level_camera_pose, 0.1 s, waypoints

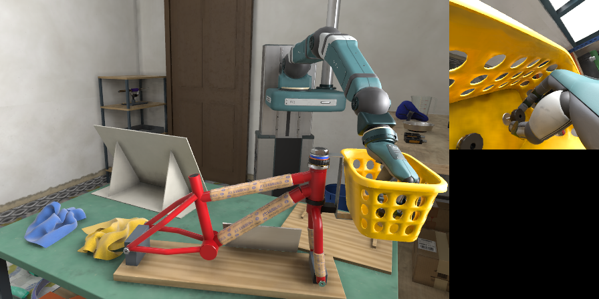R 336 286 609, -21 98 -7, 32 0 -95, 10, tips 15 29 124, 15 62 125, 7 45 62. Base. Camera 1234, 0 26 97, 100 -2 0
R584571402479598493532500405010t500500500i500500500m500500500 B500500500

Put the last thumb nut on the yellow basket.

R584572402479598493533500405000t501510497i501491497
